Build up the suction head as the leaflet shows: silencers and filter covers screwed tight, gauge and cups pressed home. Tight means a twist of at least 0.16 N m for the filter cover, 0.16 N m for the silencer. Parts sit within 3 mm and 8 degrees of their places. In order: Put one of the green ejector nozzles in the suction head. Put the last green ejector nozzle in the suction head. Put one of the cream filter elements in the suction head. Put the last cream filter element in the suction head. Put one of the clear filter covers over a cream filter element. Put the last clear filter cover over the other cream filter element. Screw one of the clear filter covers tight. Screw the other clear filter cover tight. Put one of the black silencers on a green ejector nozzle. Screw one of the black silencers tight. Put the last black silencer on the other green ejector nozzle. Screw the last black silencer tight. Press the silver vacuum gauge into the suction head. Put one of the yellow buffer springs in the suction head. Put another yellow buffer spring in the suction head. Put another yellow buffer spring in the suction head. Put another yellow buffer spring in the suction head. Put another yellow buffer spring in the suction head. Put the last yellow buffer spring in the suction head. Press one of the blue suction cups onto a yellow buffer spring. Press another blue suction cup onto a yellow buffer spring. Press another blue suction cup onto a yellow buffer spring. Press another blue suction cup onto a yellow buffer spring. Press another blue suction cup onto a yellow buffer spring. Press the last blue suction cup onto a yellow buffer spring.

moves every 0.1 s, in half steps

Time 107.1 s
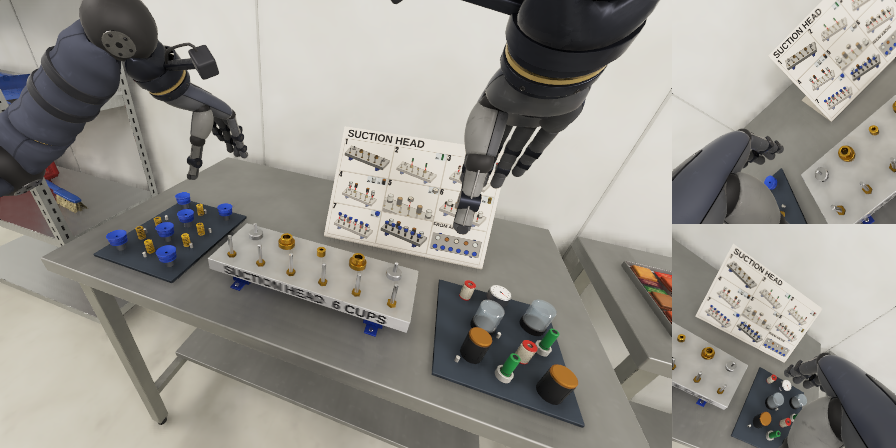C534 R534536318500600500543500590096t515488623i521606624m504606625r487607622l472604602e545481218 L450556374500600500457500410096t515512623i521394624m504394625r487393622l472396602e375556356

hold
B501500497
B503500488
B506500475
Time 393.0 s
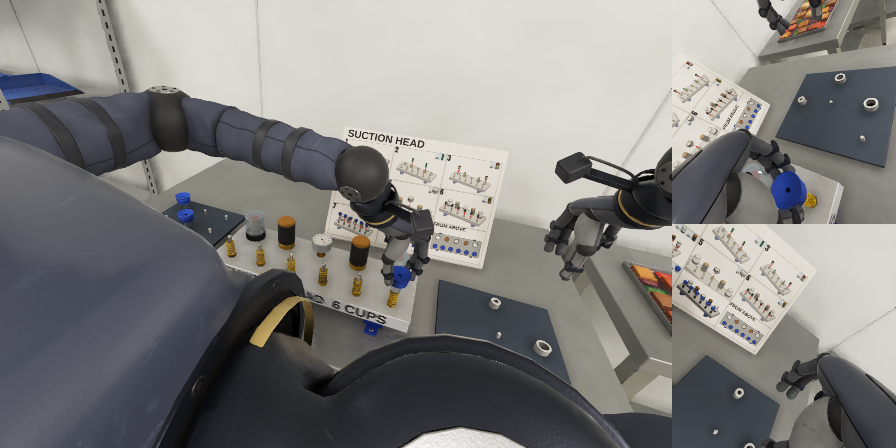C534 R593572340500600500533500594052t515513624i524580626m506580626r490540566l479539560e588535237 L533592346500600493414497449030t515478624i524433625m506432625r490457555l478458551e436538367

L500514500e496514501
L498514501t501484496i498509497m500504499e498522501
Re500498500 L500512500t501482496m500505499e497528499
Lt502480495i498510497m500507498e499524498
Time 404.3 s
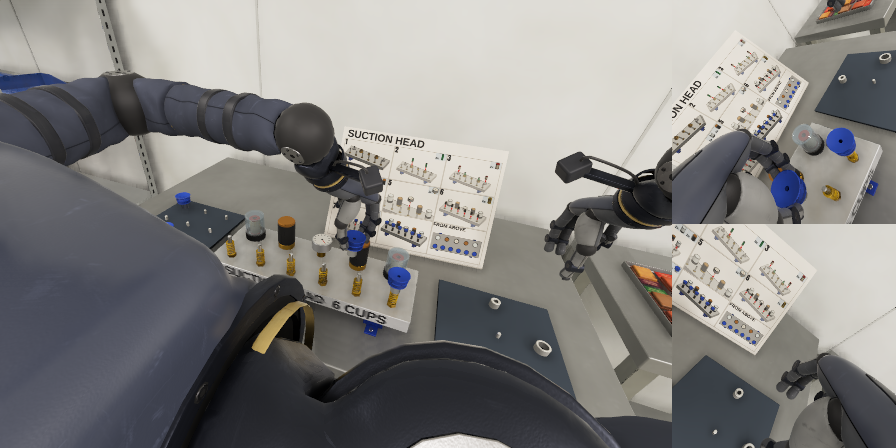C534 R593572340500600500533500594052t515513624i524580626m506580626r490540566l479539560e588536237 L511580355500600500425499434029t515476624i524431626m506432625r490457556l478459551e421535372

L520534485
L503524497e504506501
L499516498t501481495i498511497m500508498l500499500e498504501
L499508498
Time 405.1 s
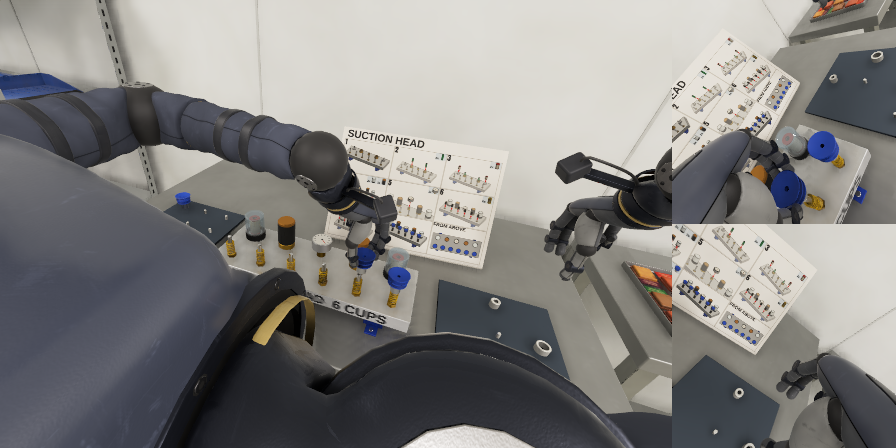C534 R593572340500600500533500594052t515513624i524580626m506580626r490540566l479539560e588535237 L516587352500600500424500435029t515476624i524431625m506431625r490457556l478458551e424538372

hold
hold
L497502499501500497500
L495504497501500496500
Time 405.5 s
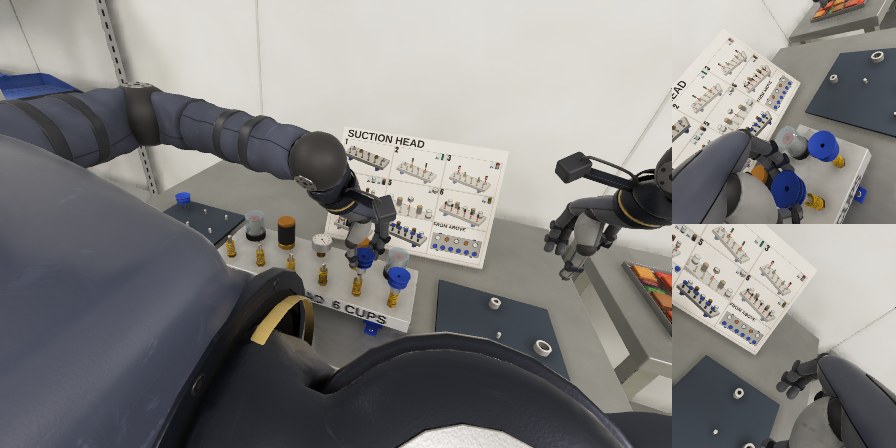C534 R593572340500600500533500594052t515513624i524580626m506580626r490540566l479539560e588535237 L516587352500600500424500435029t515476624i524431625m506431625r490457556l478458551e424538372

L496506499501500496500
L496506501
L498506501
L500506500
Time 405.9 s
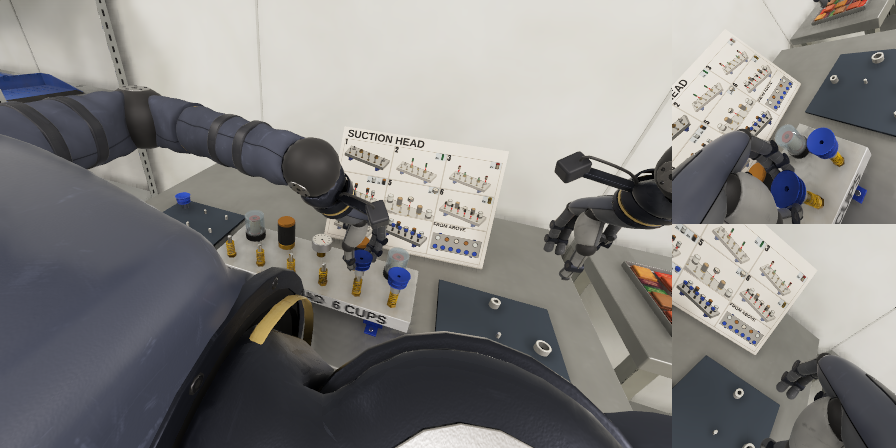C534 R593572340500600500533500594052t515513624i524580626m506580626r490540566l479539560e588535237 L515588352502600500424502435029t515476624i524431625m506431625r490457556l478458551e423540372

L502508499
L500508500
hold
hold
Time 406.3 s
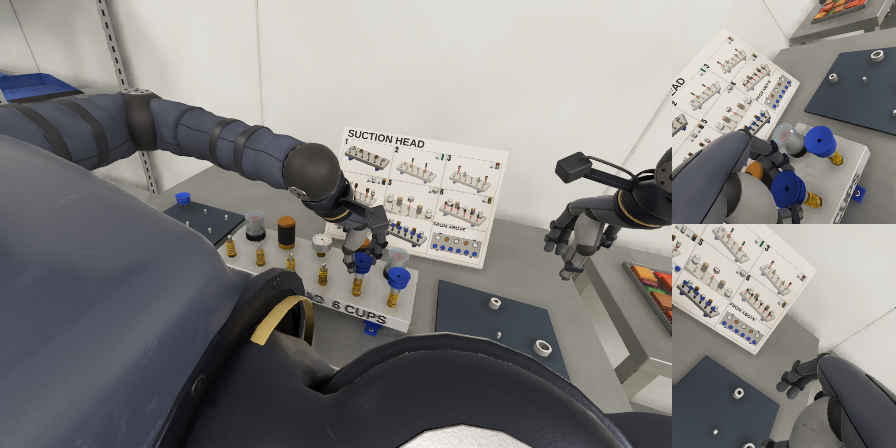C534 R593572340500600500533500594052t515513624i524580626m506580626r490540566l479539560e588535237 L516590352502600500424502435029t515476624i524431625m506431625r490457556l478458551e423540372

L499500498
hold
hold
L500504500
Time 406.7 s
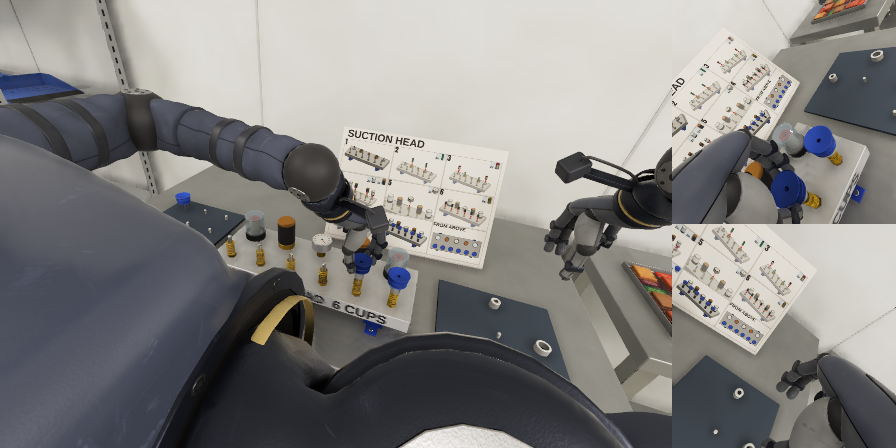C534 R593572340500600500533500594052t515513624i524580626m506580626r490540566l479539560e588535237 L516590352502600500424502435029t515476624i524431625m506431625r490457556l478458551e423541372

L500508500
L500512500
L500514500
L497514499
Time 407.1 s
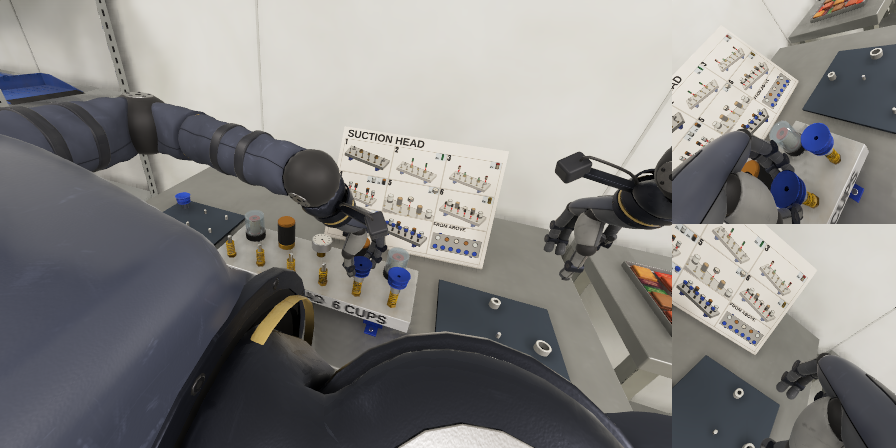C534 R593572340500600500533500594052t515513624i524580626m506580626r490540566l479539560e588535237 L516592352502600500424502435029t515476624i524432625m506431625r490457556l478458551e423542372

L497512499
L499512498
hold
L499504498
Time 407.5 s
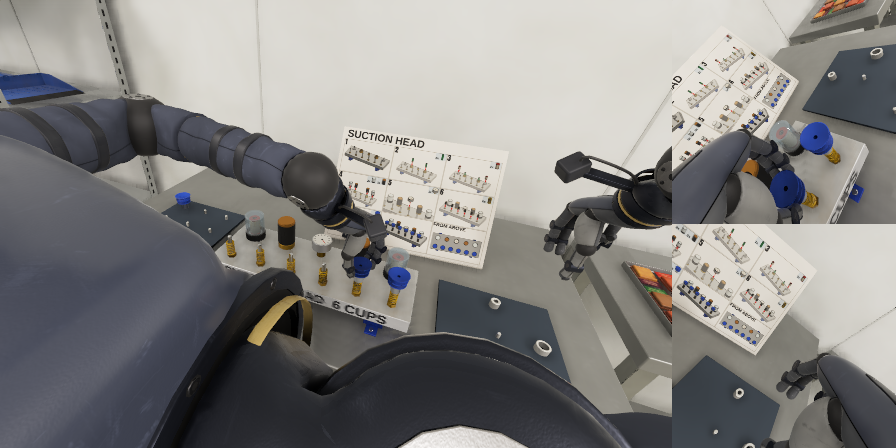C534 R592572340500600500533500594052t515513624i524580626m506580626r490540566l479539560e588535237 L516593352503600501425503434029t514476624i524432625m506431625r490457556l478458551e423542372

L500498500
L500498500
L497496499
hold
Lt503482495m500509496
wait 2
Lt501491498i499506498m500505498
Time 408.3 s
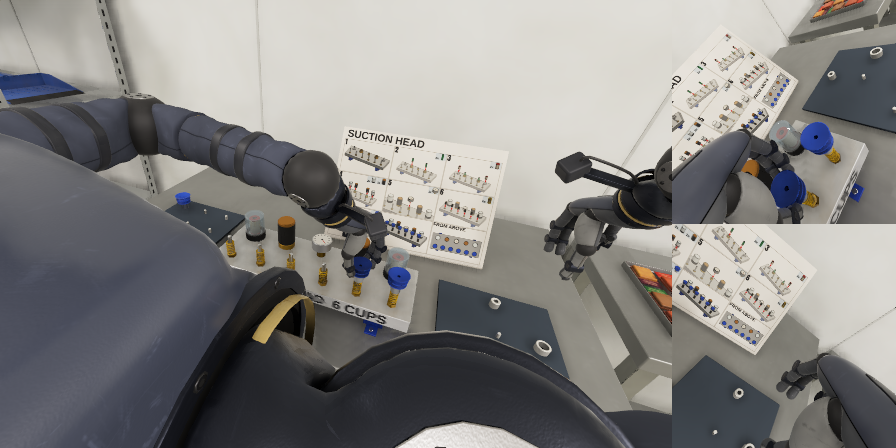C534 R593572340500600500533500594052t515513624i524580626m506580626r490540566l479539560e588535237 L516592352502600500424502435030t515476624i524431625m506431625r490457556l478458551e423542372

Lt499500500i499500500m500500501
Lt500502500i500499500m500499500
L498498501t500503500i500498500m500498500
Lt500503500i500497500m500497500
Lt500507500i500492500m500492500r500501502l500501501
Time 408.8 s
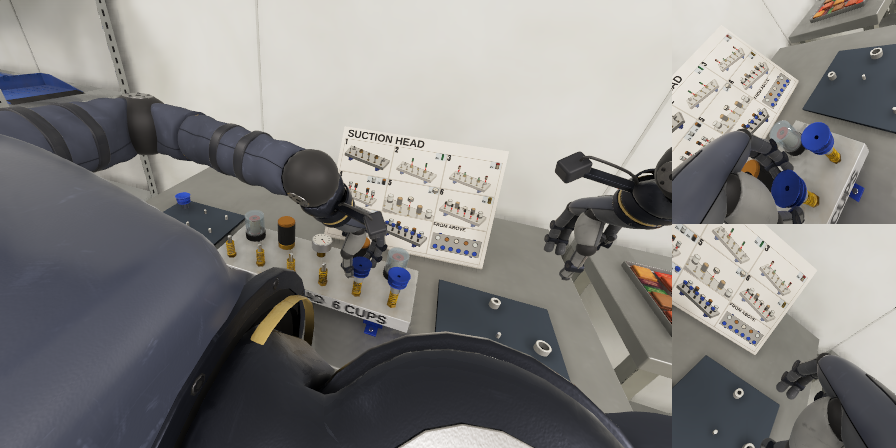C534 R593572340500600500533500594052t515513624i524580626m506580626r490540566l479539560e588535237 L516592352502600500424502435036t515479624i524428626m506428626r490457556l478458551e423542372

Lr500503503l501503503
L499500498r500502506l500501504
Lr500501504l501501503
Lr500500503l500499504
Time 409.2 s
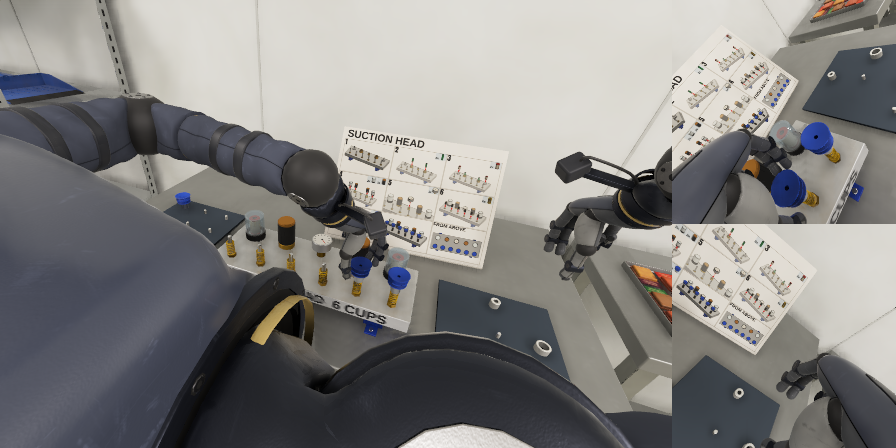C534 R593572340500600500533500594052t515513624i524580626m506580626r490540566l479539560e588535237 L515592352502600500424502435049t515485624i524421626m506421626r490460562l478460555e423542372

L500500500r500500502
Lr500500502l500500503
L500492500r500500502
L500474500r500500502
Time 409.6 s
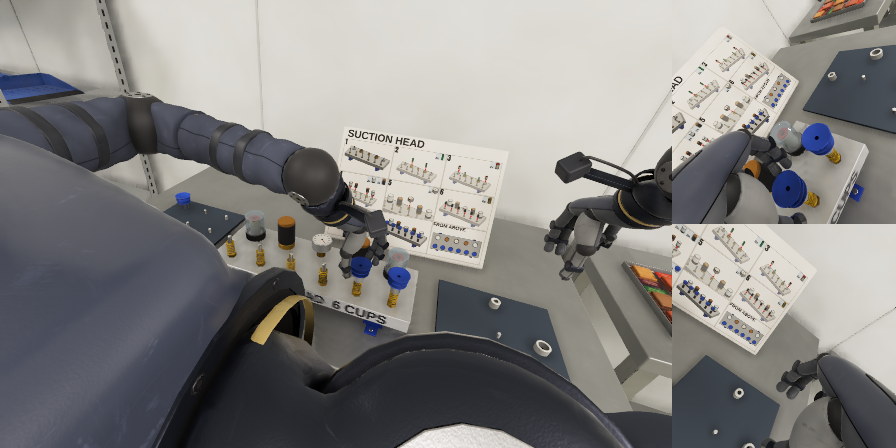C534 R593572340500600500533500594052t515513624i524580626m506580626r490540566l479539560e588535237 L516591352502600500424502435049t515485624i524421626m506421626r490460564l478460558e423542372

L487462506r500500502l501500501e489472504
L468464512
L441472525500496500500l500501501
L416484538500492500500
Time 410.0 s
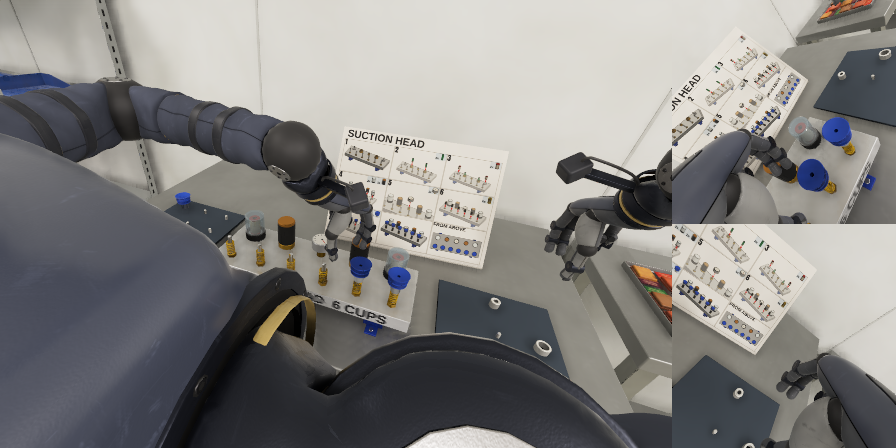C534 R593572340500600500533500594052t515513624i524580626m506580626r490540566l479539560e588535237 L509584355502600501425502434049t515485624i524421626m506421626r490460566l479461559e416537374

L402492547500492500500e398494510
L400496547499492503500e392496504
L399500545499490503500e391498493
L398504542499490503500e388500486
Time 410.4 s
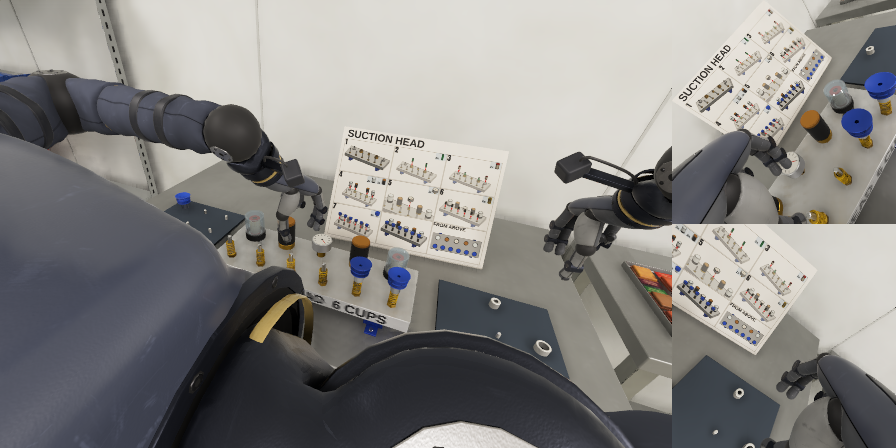C534 R593572340500600500533500594052t515513624i524580626m506580626r490540566l479539560e588535237 L485583366502600500431502428049t515485624i524421626m506421626r490460566l478461560e392537374

L396506542501492502500e385502476
L397508544500492500500e388502467
L398510543498490501500
L400510543499490503500
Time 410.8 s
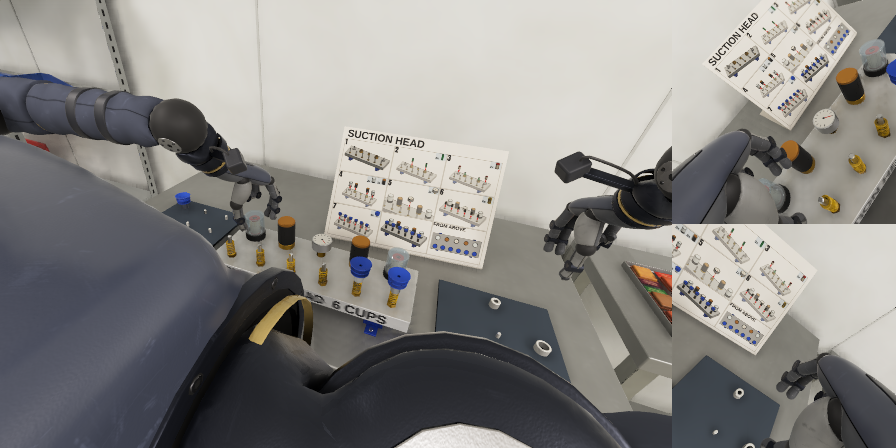C534 R593572340500600500533500594052t515513624i524580626m506580626r490540566l479539560e588535237 L462585375501600500436501423049t515485624i524421626m506421626r490460566l478461560e367537368

L400512543501492502500
L400514543500492500500
L398516543500490500500
L398516543501490502500
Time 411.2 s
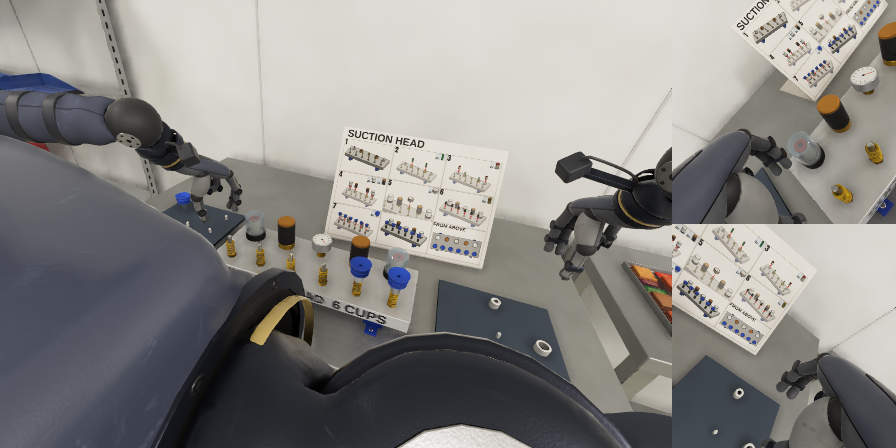C534 R593572340500600500533500594052t515513624i524580626m506580626r490540566l479539560e588535237 L440588385501600501441501419049t515485624i524421626m506421626r490460566l478461560e347539354

L402518542499492503500e435496435
L405520543498492501500e444494436
L405524543500490500500e450500436
L404528540500490500500e458500442
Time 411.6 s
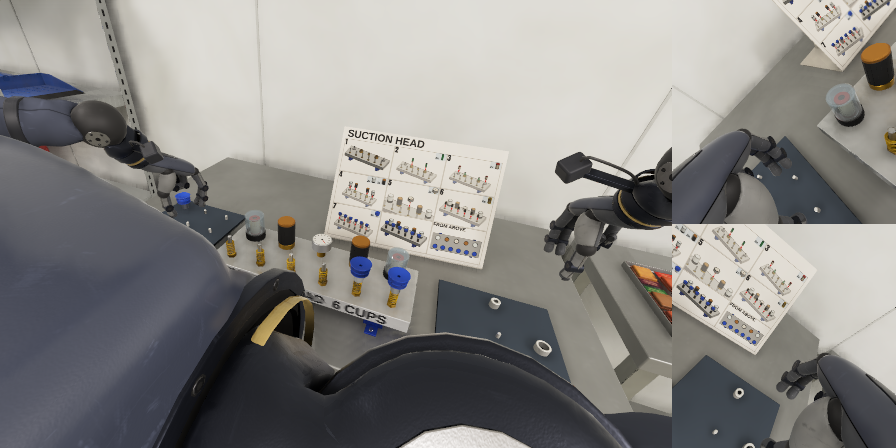C534 R593572340500600500533500594052t515513624i524580626m506580626r490540566l479539560e588535237 L419593394501600500446500416049t515485624i524421626m506421626r490460566l478461560e334539340

L407536538501492502500
L413546537501492502500
L433550528500494500500
L464546514500496500500
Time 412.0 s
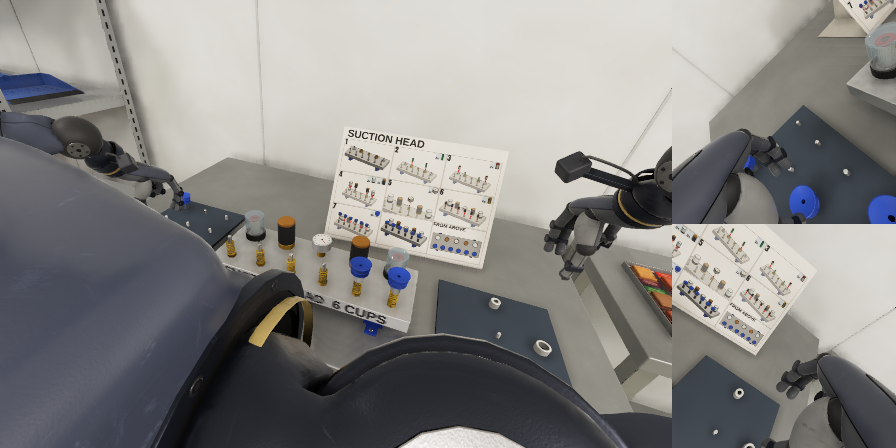C534 R593572340500600500533500594052t515513624i524580626m506580626r490540566l479539560e588535237 L403603401500600500451500413049t515485624i524421626m506421626r490460566l478461560e329539331

L489534504
hold
L500502500
hold
hold
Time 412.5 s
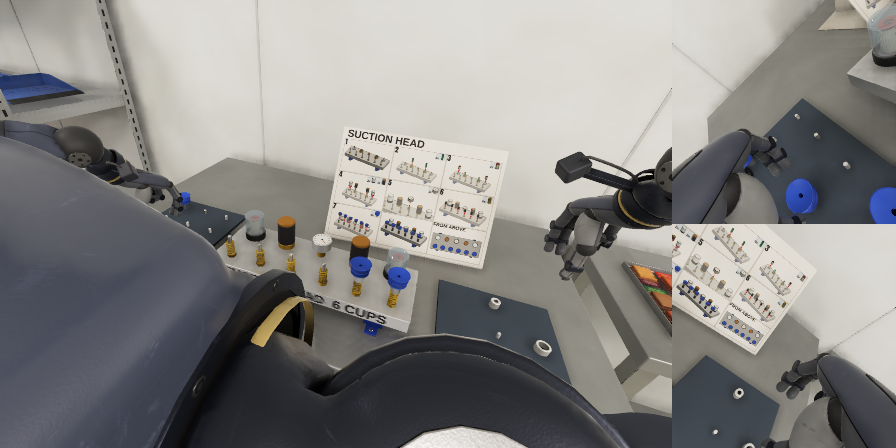C534 R593572340500600500533500594052t515513624i524580626m506580626r490540566l479539560e588535237 L402606401500600500451500413049t515485624i524421626m506421626r490460566l478461560e329540331

L499516498
L499532498
L500538500
L501532502
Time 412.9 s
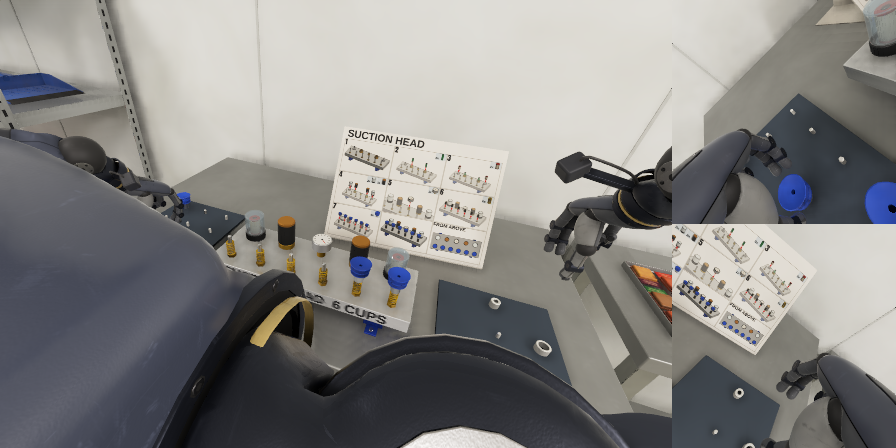C534 R593572340500600500533500594052t515513624i524580626m506580626r490540566l479539560e588535237 L402611401500600500451500413049t515485624i524421626m506421626r490460566l478461560e329541332

L498520501
hold
hold
Lt500496500i500504500m500505500
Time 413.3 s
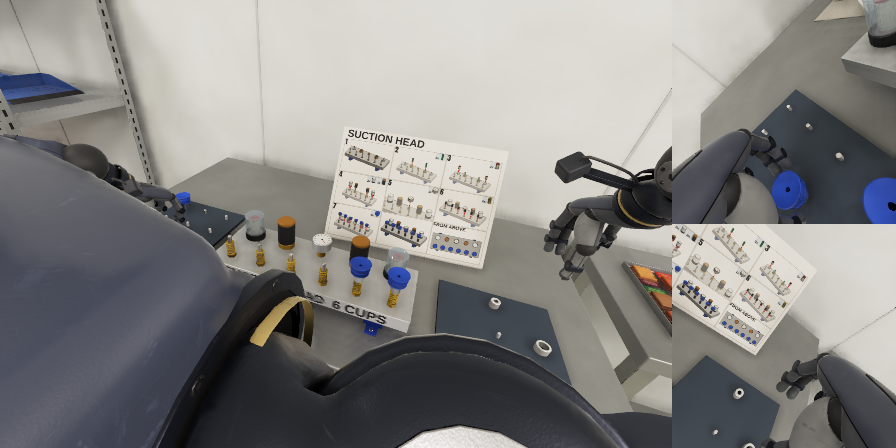C534 R593572340500600500533500594052t515513624i524580626m506580626r490540566l479539560e588535237 L402614401500600500451500413049t515485624i524421626m506421626r490460566l478461560e329541333

Lt500495500i500505500m500506500
Lt500495500i500505500m500506500
Lt500496500i500506500m500506500
Lt500496500i500506500m500506500
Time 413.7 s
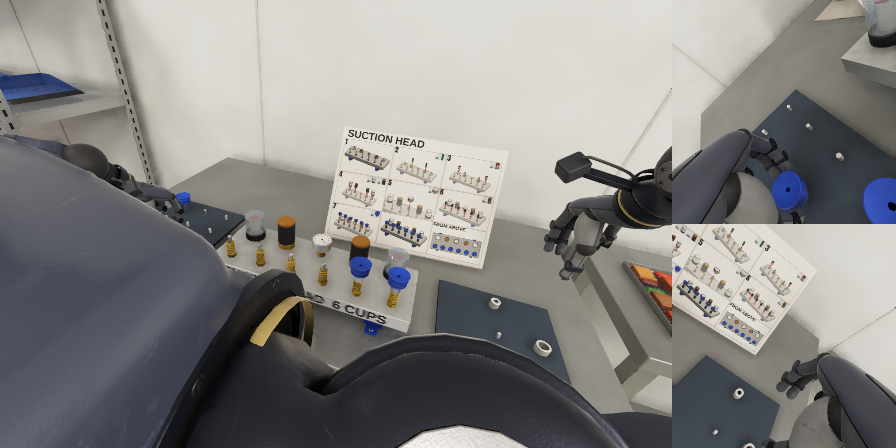C534 R593572340500600500533500594052t515513624i524580626m506580626r490540566l479539560e588535237 L402614401500600500451500413037t515480624i524427626m506428626r490460566l478461560e329541333

Lt500496500i500506500m500506500
Lt500496500i500506500m500506500
Lt500497500i500502500m500502499
Lt501489498i499505499m500505498r500500498l501499498
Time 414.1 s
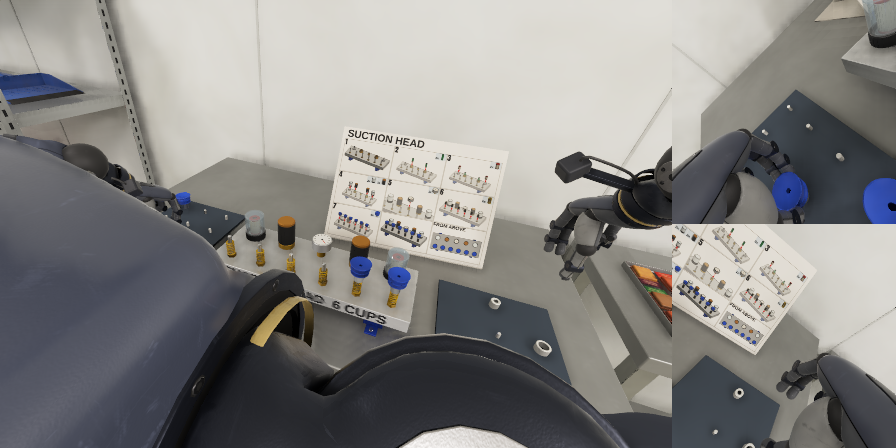C534 R593572340500600500533500594052t515513624i524580626m506580626r490540566l479539560e588535237 L402614401500600500451500413032t515479625i524432626m506433626r490460566l478461560e329541333

Lt502481495i499508497m500508496r500500497
L500498500t502479494i499509497m500509496l501499497
L500490500t501478494i499511497m500511496r500500497
L500478500r500500497l500500498
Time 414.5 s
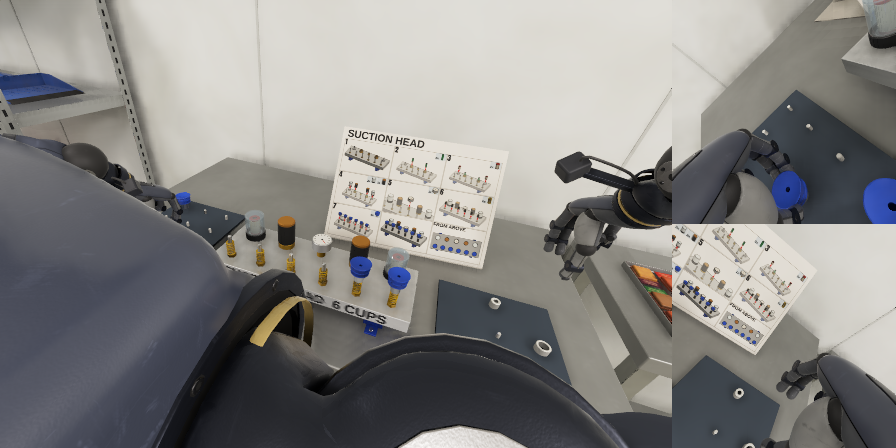C534 R593572340500600500533500594052t515513624i524580626m506580626r490540566l479539560e588535237 L402613401500600500451500413029t515477624i524432625m506433625r490460563l479460557e329541333

L501462497t501479495r500500497l500500498
L501452497r500500497l500500498
L500458500
L498470501r500499497l500499498
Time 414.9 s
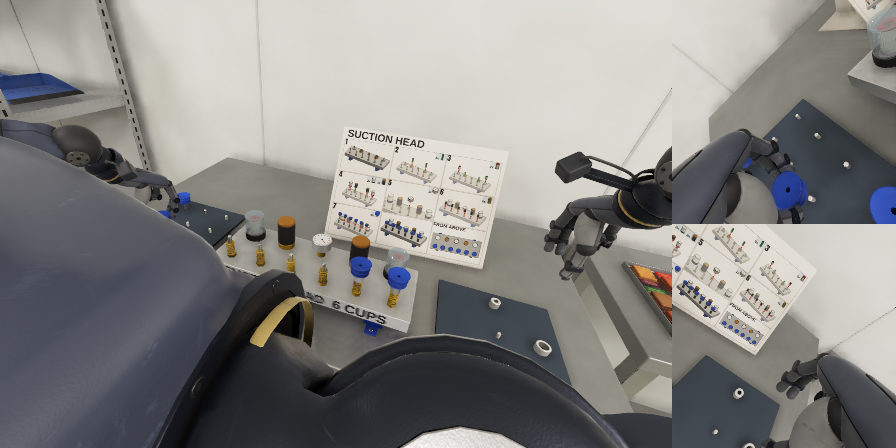C534 R593572340500600500533500594052t515513624i524580626m506580626r490540566l479539560e588535237 L402604401500600500451500413029t515477624i524433625m507433625r491460559l479460554e328540331

L498486501
L500494500
Lt502479494r499499499l500499498
hold
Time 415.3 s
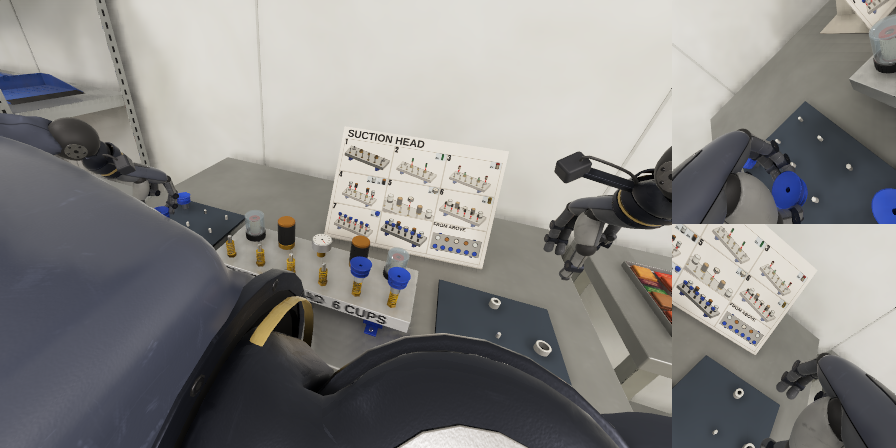C534 R593572340500600500533500594052t515513624i524580626m506580626r490540566l479539560e588535237 L402603401500600500451500413029t515477624i524433625m507433625r491459557l479459553e328540330

L502498499
L511486494r500498499
L525470488
L551462477500502500500
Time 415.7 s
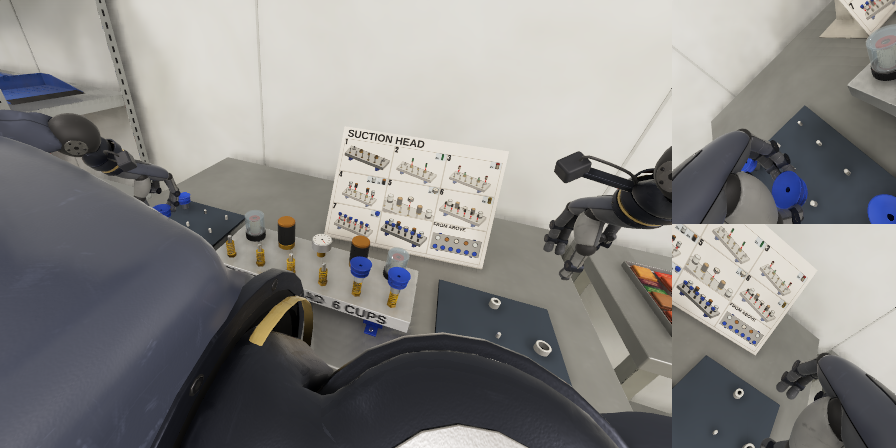C534 R593572340500600500533500594052t515513624i524580626m506580626r490540566l479539560e588535237 L404599400500600500451500413029t515477624i524433625m507433625r490457556l478458551e328539331

L576460467500506500500
L591462462500506500500e529492551
L596468460500504500500
L596470460500506500500
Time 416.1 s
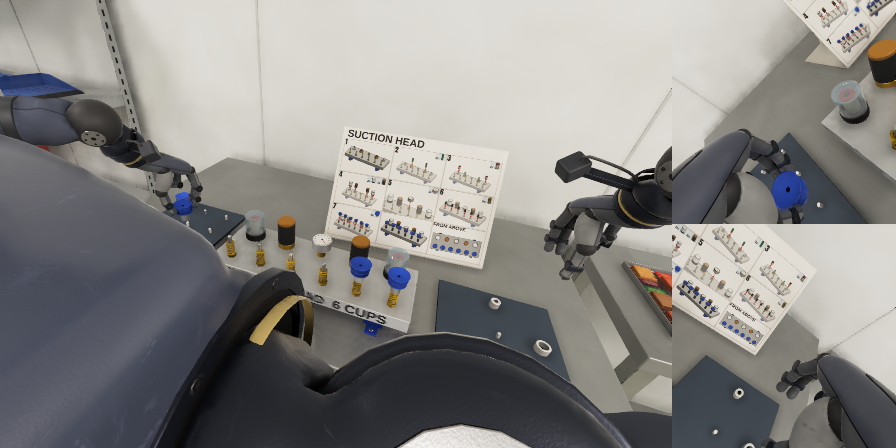C534 R593572340500600500533500594052t515513624i524580626m506580626r490540566l479539560e588535237 L423591392500600500448500415029t515477624i524433625m507433625r490457556l478458551e335538341

L594470459
L595468456500504500500
L597470456500506500500
L600474459500506500500e586486571
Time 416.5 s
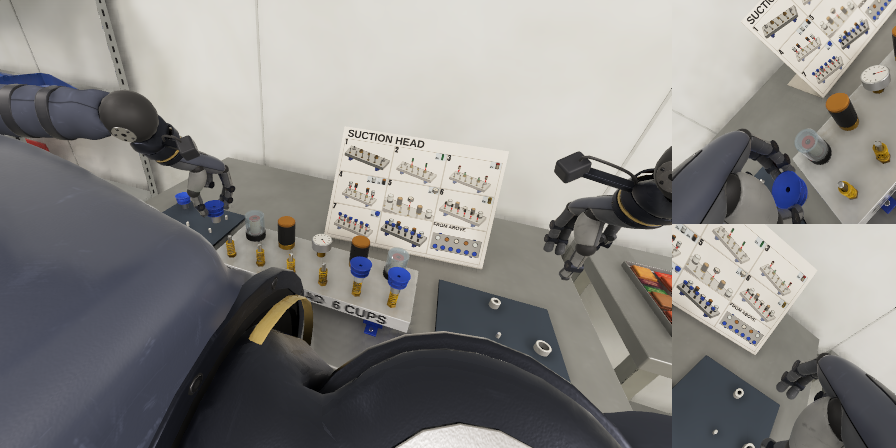C534 R593572340500600500533500594052t515513624i524580626m506580626r490540566l479539560e588535237 L443585383500600500445500417029t515477624i524433625m507433625r490457556l478458551e349538356

L600478459498506501500e595484566
L598478460500506500500e599482558
L598478460500506500500t503479495i498511497
L600482457500506500500
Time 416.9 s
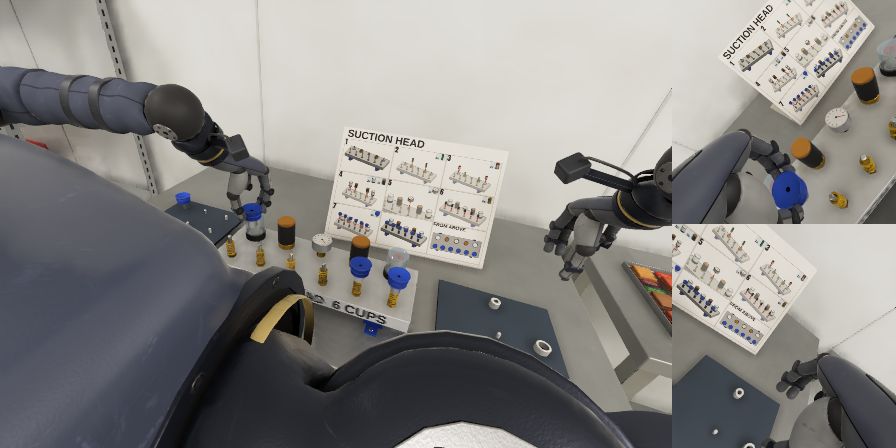C534 R593572340500600500533500594052t515513624i524580626m506580626r490540566l479539560e588535237 L465580374500600500441500419029t515477624i524433625m507433625r490457556l478458551e371534369

L601486455
L601494455499504498500e619492524
L598500453499506498500e614490514
L592514453500506500500
